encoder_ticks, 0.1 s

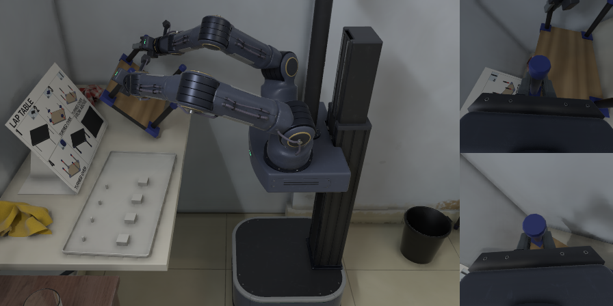R joints -42 69 -87 105 -12 -23 98, 621 -409 227, 78 -56 -28, -61 -58 -54, 21. L joints 9 55 43 85 13 10 -118, 623 -102 227, 45 -82 -36, -74 -12 -66, 21. Torso joints 506. Base. Camera 264 1280 918, -1 -81 -59, -100 1 0
1567,2833,1054,3243,1913,1790,3162,21,2156,2671,2539,3013,2201,2161,701,21,506,0,0,2048

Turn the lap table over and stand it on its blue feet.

1559,2913,1003,3294,2015,1694,3210,0,2211,2679,2622,3077,2158,2080,630,0,506,0,0,2048
